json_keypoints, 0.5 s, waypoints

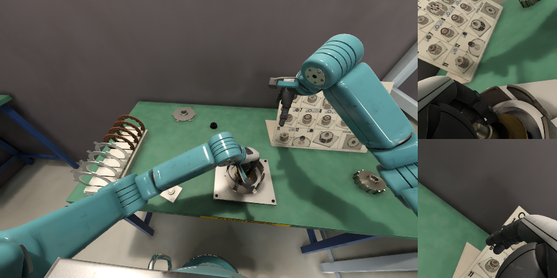R 557 -190 248, 4 -1 -100, 98 -17 4, 96, tips 15 -12 123, 24 105 124, 6 104 126. L 434 -98 64, 1 -3 -100, -71 71 -2, 32, tips 15 -22 125, 24 -69 126, 7 -69 125. Base. Camera 135 8 546, 67 7 -74, 10 -100 0
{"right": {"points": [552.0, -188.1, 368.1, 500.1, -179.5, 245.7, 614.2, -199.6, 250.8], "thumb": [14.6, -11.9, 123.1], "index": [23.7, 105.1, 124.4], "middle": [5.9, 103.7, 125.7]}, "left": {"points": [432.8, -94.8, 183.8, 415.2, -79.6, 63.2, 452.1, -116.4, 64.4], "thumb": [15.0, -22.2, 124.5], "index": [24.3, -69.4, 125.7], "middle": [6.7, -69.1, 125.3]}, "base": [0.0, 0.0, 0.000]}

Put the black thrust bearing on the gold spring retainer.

{"right": {"points": [550.0, -240.8, 353.8, 503.4, -232.8, 234.2, 595.6, -239.5, 233.6], "thumb": [14.6, 2.8, 124.5], "index": [23.8, 87.3, 125.4], "middle": [6.3, 88.2, 125.3]}, "left": {"points": [432.8, -94.8, 183.0, 414.5, -78.8, 62.4, 452.9, -117.2, 63.7], "thumb": [15.1, -21.2, 124.5], "index": [24.2, -70.5, 125.6], "middle": [6.7, -70.2, 125.3]}, "base": [0.0, 0.1, 0.000]}
